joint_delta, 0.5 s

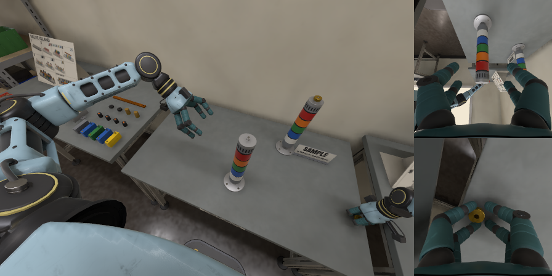R joints 71 49 -116 51 107 -50 -118, 498 -459 18, 1 0 -100, -46 89 -1, 12, tips 19 -18 129, 19 10 128, -19 10 128, -19 -11 127. L joints 62 73 -59 108 121 -71 -150, 448 199 336, 3 -70 -72, 100 4 0, 80, tips 19 48 131, 19 -48 131, -19 -48 131, -19 48 131. Torso joints 754. Base. Camera 123 31 709, 57 26 -78, 41 -91 0

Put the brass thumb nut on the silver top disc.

R532516457566487520550529t499489502i500518503m500518503r500484504 L501500500500500499501501i500500500m500500500r500500500 B500500500
